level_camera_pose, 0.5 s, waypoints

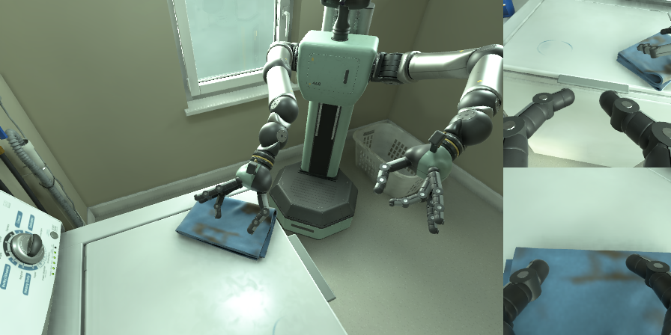R -53 553 422, -42 50 -76, -91 -23 36, 69, tips 0 -44 145, 23 103 129, 0 43 147, -23 102 129. L 279 451 405, -80 38 -46, -50 0 87, 22, tips 0 20 145, 23 -103 129, 0 -19 147, -23 -101 131. Camera 1537, -2 67 74, 100 3 0
R487638356458550424409477536069t500500500i500500500m500500500r500500500 L570613351420538454450500587022t500500500i500500500m500500500r500500500

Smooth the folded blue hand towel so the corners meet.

R495642353457547423410478536070 L569613352420538453449500586022t500501501m500499501r500497497
